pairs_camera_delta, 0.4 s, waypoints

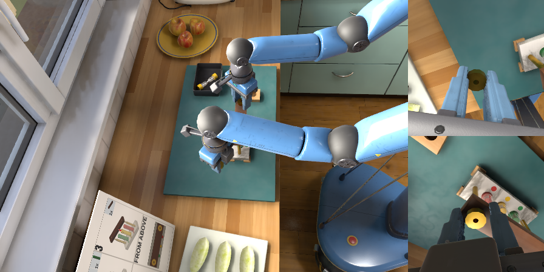R 124 -113 1147, 11 52 85, 65 61 -46, 35. L 46 83 1025, 11 52 85, 61 -71 36, 23. Camera 1066, -11 -52 -85

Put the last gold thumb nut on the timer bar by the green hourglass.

R: position x=+0 y=+0 z=-1 rotation rx=-5.1 ry=-24.2 rz=-39.5 | L: position x=+0 y=+0 z=+0 rotation rx=+0.1 ry=+0.1 rz=+0.8 grip=-23
